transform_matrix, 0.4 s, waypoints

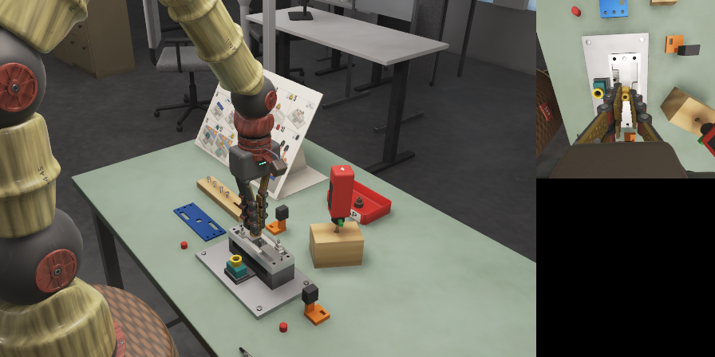R 487 74 119, -1 0 -100, 99 -14 0, 11. Camera -100 -562 735, 60 61 -51, 71 -70 0
matrix: 0.137 0.991 -0.005 0.487 0.991 -0.137 -0.005 0.074 -0.005 -0.005 -1.000 0.119; gripper: 0.011

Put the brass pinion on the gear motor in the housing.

matrix: 0.128 0.992 -0.007 0.486 0.992 -0.128 -0.006 0.066 -0.007 -0.006 -1.000 0.117; gripper: 0.007
